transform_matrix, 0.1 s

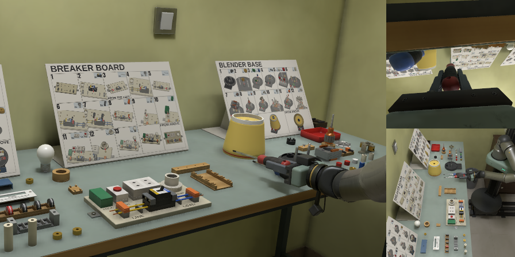R 433 -169 65, 72 -69 -7, 69 72 0, 33. Camera 601 1122 500, 5 -96 -27, -99 -7 9
matrix: -0.051 0.689 0.723 0.433 0.041 0.724 -0.688 -0.169 -0.998 -0.005 -0.065 0.065; gripper: 0.033

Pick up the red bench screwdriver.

matrix: -0.064 0.664 0.745 0.452 0.052 0.748 -0.662 -0.172 -0.997 -0.003 -0.082 0.093; gripper: 0.000
